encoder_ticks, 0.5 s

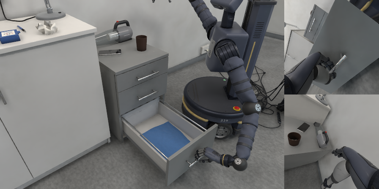R joints 141 44 -87 86 -81 104 -136, 470 -230 873, 0 0 -100, 100 0 0, 96, tips 15 -12 123, 21 106 124, 4 106 125, -13 107 122, -28 104 102. L joints -32 31 47 53 122 -85 -138, 193 562 161, 59 -9 -80, -59 62 -51, 11, tips 15 -35 124, 21 -61 126, 4 -62 126, -13 -57 122, -28 -56 109. Torso joints 169. Camera 415 1347 1140, 11 -82 -57, -99 -12 -2
3654,2545,1063,3025,1132,3229,497,96,15,-12,123,21,106,124,4,106,125,-13,107,122,-28,104,102,1682,2398,2578,2647,3434,1078,475,11,15,-35,124,21,-61,126,4,-62,126,-13,-57,122,-28,-56,109,169

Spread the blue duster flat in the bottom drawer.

3654,2544,1063,3024,1132,3229,497,96,15,-12,123,21,106,124,4,106,125,-13,107,122,-28,104,102,1681,2398,2578,2647,3433,1078,475,29,15,-25,124,21,-69,125,4,-69,125,-13,-69,122,-27,-71,109,169
